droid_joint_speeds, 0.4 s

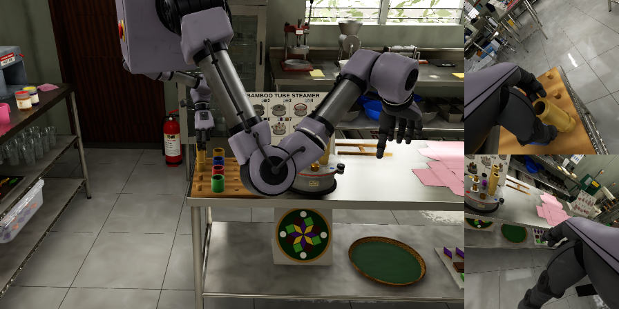R joints 11 30 122 48 -92 -12, 481 -310 413, 0 0 -100, 82 57 0, 96, tips 15 -12 123, 26 105 124, 5 106 125, -16 106 122, -40 102 103. L joints -20 47 86 85 -79 -114, 211 463 130, 0 0 -100, 18 98 0, 50, tips 15 -14 124, 23 -79 125, 5 -80 125, -11 -40 66, -27 -38 60. Torso joints 706. Base. Camera -158 -1032 806, 29 86 -43, 95 -32 0

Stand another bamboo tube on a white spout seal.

[0.00, 0.00, 0.00, 0.00, 0.00, 0.00, 0.00, 0.000, 0.000, 0.000, 0.000, 0.000, 0.000, 0.000, 0.000, 0.000, 0.000, 0.000, 0.000, 0.000, 0.000, 0.000, 0.00, 0.00, 0.00, 0.00, 0.00, 0.00, 0.63, 0.000, -0.014, 0.000, -0.001, 0.010, 0.000, 0.000, 0.010, 0.000, 0.000, 0.000, 0.000, 0.000, 0.000, 0.000, 0.000, 0.000, 0.000, 0.000]
